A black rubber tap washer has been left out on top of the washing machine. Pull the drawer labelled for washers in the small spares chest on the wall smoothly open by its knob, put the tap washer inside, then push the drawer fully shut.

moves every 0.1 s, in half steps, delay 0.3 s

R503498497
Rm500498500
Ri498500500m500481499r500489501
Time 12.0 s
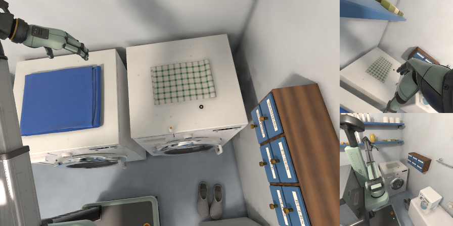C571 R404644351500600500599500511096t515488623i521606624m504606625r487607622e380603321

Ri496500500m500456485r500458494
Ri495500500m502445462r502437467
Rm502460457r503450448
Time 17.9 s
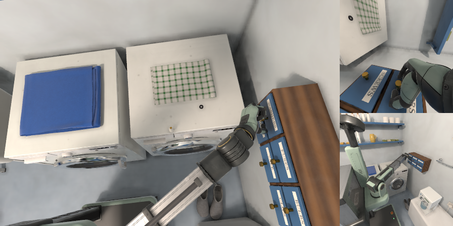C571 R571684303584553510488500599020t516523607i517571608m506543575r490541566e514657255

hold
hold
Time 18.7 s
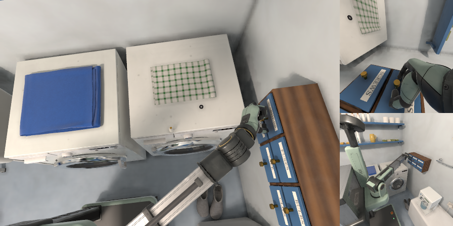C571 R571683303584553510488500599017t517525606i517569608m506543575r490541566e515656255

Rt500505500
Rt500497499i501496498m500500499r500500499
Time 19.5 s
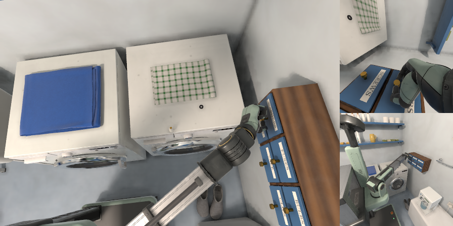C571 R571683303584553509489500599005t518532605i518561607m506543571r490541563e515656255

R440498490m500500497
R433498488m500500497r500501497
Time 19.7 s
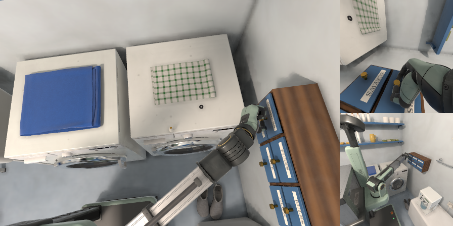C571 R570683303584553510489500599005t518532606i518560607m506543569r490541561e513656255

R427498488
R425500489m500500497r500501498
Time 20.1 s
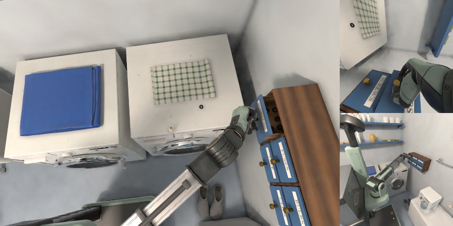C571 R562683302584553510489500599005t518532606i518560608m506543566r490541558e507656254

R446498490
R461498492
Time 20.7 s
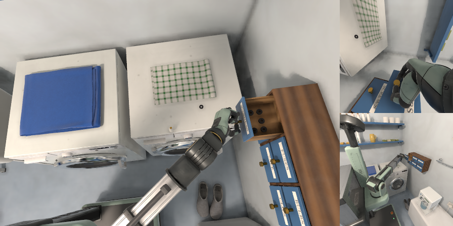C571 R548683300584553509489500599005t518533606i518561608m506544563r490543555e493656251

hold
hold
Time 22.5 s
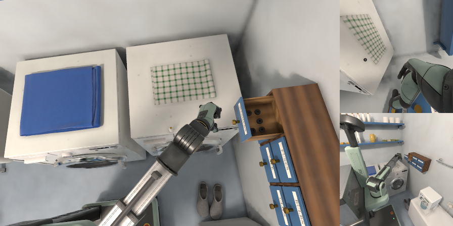C571 R530698308560580499502500600020t517523606i517571608m506543573r490540565e486657260

R500620597510524549500
R503622594510522549500
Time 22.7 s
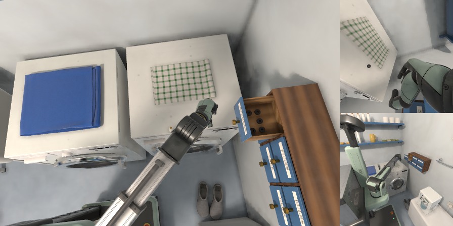C571 R528707316549587496509500600020t517523606i517571608m506543574r490540566e487662268

R508624588512522549500
R509622577513522546500
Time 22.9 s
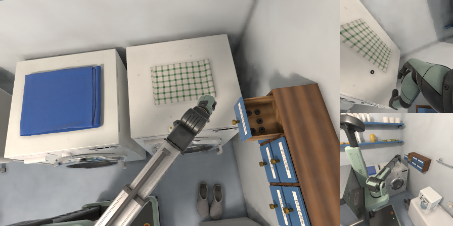C571 R526719325533594494517500599020t517523606i517571608m506543574r490540566e493671280

R509608558513518538500
R506586536510514530500
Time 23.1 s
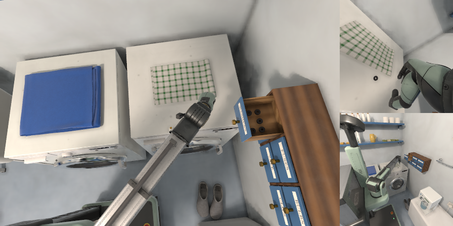C571 R526726331523597495521500598020t517523606i517571608m506543574r490540566e495674284

R504554518
hold
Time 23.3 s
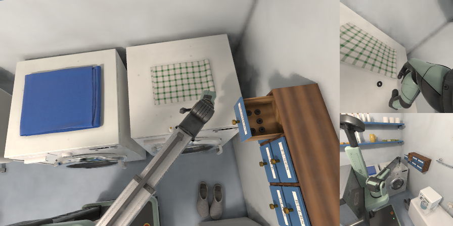C571 R526736337511599497527500596020t517523606i517571608m506543574r490540566e500682290

R501508502501502504500
hold
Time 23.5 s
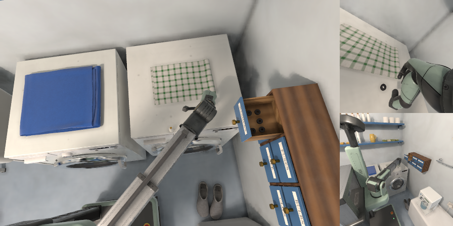C571 R527744340502600499531500595020t517523606i517571608m506543574r490540566e505691294

hold
R501498497
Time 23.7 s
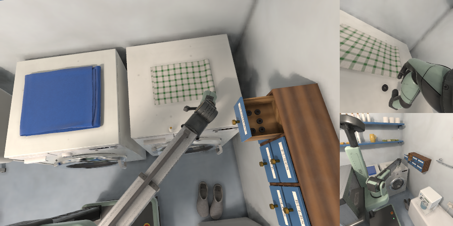C571 R526745341500600500532500595020t517523606i517571608m506543574r490540566e505692294

R501500497
R497510499
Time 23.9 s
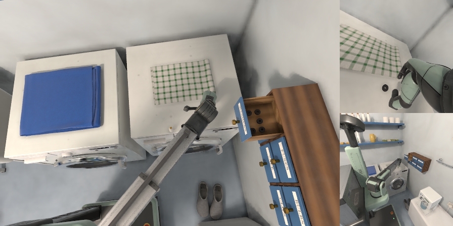C571 R526745341500600500532500595020t517523606i517571608m506543574r490540566e506692294

R492526503
R487546504
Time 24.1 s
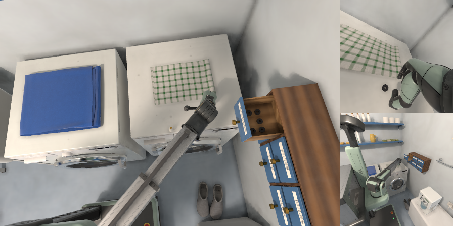C571 R526745341500600500532500595020t517523606i517571608m506543574r490540566e506692294

R485560505
R487558504
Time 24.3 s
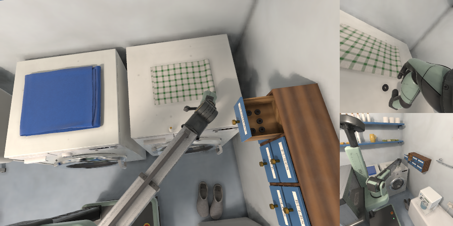C571 R526747341500600500532500595020t517523606i517571608m506543574r490540566e505693294

R492552501
R496538499
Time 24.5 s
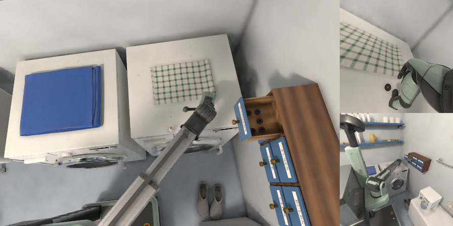C571 R525750341500600500532500595020t517523606i517571608m506543574r490540566e505695294

R499528498
R501518497
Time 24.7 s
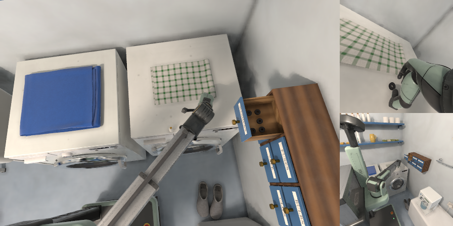C571 R524756342500600500532500595020t517523606i517571608m506543574r490540566e503701295

hold
hold
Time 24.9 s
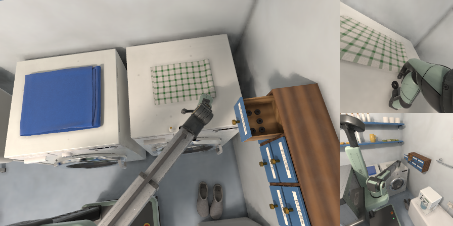C571 R524758342500600500532500595020t517523606i517571608m506543574r490540566e503702295

hold
Rt500503500i500497501
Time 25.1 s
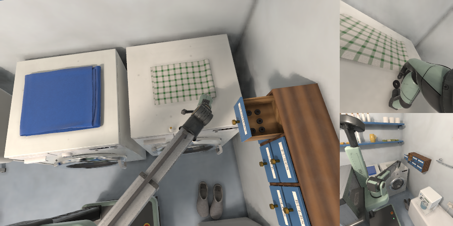C571 R524759342500600500532500595020t517523606i517571607m506543574r490540566e503704295

Rt501505500i501496501
hold
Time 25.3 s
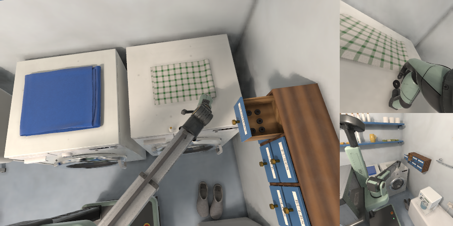C571 R524759342500600500532500595020t517523606i517571607m506543574r490540566e503704295

R499502498i500496501
Ri500496501
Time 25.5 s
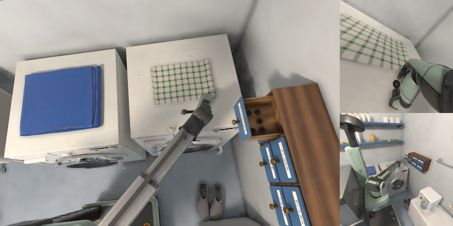C571 R524759342500600500532500595016t517525606i517569607m506543574r490540566e503704295

Rt500501500i500496501
Rt500502500i500496501
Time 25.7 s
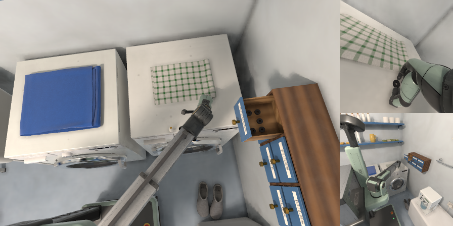C571 R524759342500600500532500595013t517527606i518567607m506543574r490540566e503704295

Rt500503500i500496501
Rt500504501i500496501
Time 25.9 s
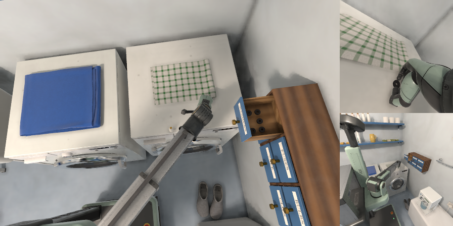C571 R524759342500600500532500595012t517528606i518565607m506543574r490540566e503704295

Rt500500499i500499500
Rt500502499i500498499m500500498r500501498
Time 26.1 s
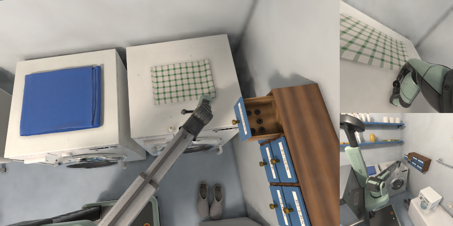C571 R524759342500600500532500595009t517529606i518563607m506543574r490540566e503704295

Rt501502498i501497498m500500497r500500497
R501498496t501504499m500500497r500500497
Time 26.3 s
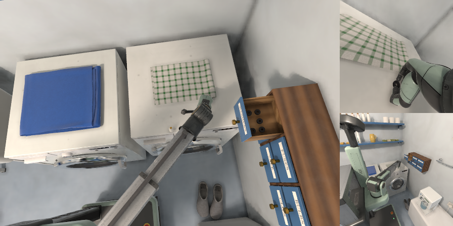C571 R524759342500600500532500595009t517530607i518562608m506543574r490540566e503704295

R501490497m500500497r500500497
R501482497i500496499m500500497r500500497
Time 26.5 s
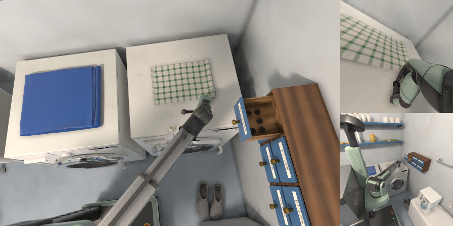C571 R524759342500600500532500595009t517530606i518563607m506543573r490541564e503704295

R501472497m500500497r500500497
R501456496502498499500m500500497r500501497
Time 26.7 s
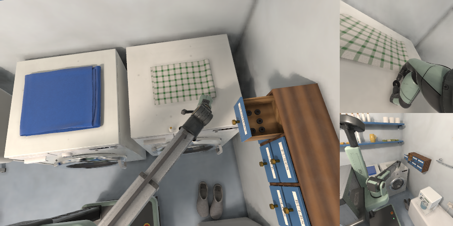C571 R524759342500600500532500595008t518530606i518563607m506543570r490540562e503704295

R502436493502496499500
R502408487499492498500i501496499m500501498
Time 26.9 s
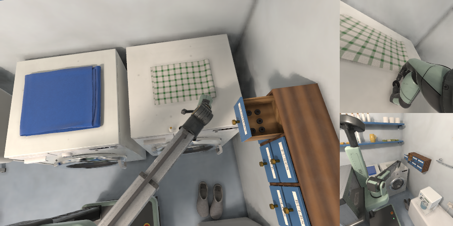C571 R524758342500600500532500595008t518530606i518563607m506543569r490540561e503704295

R505378475499490498500m500501498r500501499
R505360463499488496500
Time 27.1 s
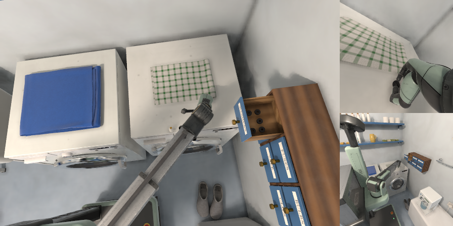C571 R524755342500600500532500595008t518530607i518563607m506544567r490541559e503702295

R505350452499486496500
R504350442499486496500
